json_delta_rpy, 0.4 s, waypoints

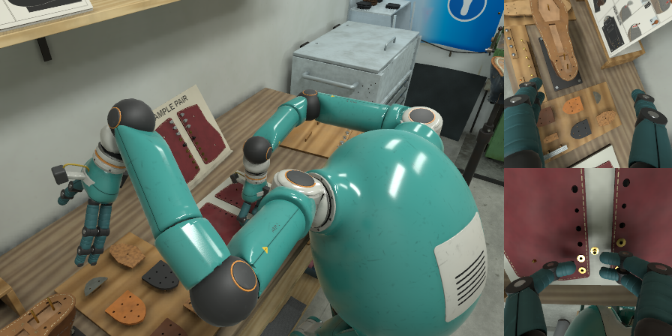R 283 185 856, -2 7 -100, 30 -95 -7, 30, tips 0 -25 129, 12 23 131, -12 23 130. L 244 625 1129, 20 54 -82, 98 -7 19, 126, tips 0 75 145, 12 -74 147, -12 -74 147. Base. Camera -338 676 1611, 64 -50 -58, -62 -79 0

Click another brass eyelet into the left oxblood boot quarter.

{"right": {"position": {"x": 0.3, "y": 0.2, "z": -5.0}, "thumb": {"thumb_x": 0.0, "thumb_y": 0.1, "thumb_z": 0.0}, "index": {"index_x": 0.0, "index_y": 0.3, "index_z": -0.1}, "middle": {"middle_x": 0.0, "middle_y": 0.5, "middle_z": 0.1}}, "left": {"position": {"x": -0.1, "y": 0.0, "z": 0.0}}, "base": {"forward": 0.0, "left": 0.1, "turn_left": 0.0}}
